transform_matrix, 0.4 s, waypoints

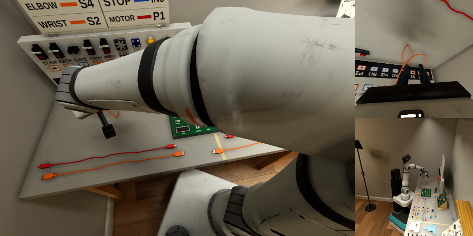R 178 511 132, 33 51 -80, -84 54 0, 25. Base. Head 21 56. Camera -10 175 498, 52 20 -83, 36 -93 0
matrix: -0.433 -0.839 0.331 0.178 -0.669 0.545 0.506 0.511 -0.605 -0.002 -0.796 0.132; gripper: 0.025
base: 0.000 0.000 0.000
head: 0.365 0.976

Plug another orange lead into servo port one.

matrix: -0.116 -0.990 0.077 0.053 -0.799 0.139 0.586 0.480 -0.591 0.006 -0.807 0.091
